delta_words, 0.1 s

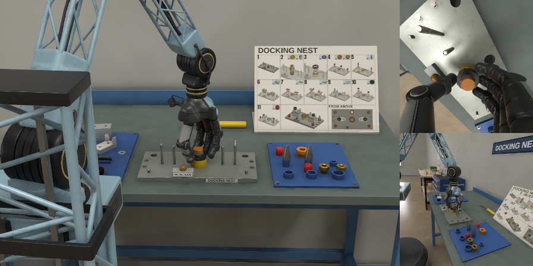R -16 698 1461, 0 100 0, 63 1 78, 44, tips 0 -32 176, 30 26 177, 0 36 179, -30 26 177. Base. Camera 750, 0 40 92, 100 1 0

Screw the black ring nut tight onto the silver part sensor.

R right 0 cw 26 close 15t500508498i500499500m500490498r500500500 B500500500
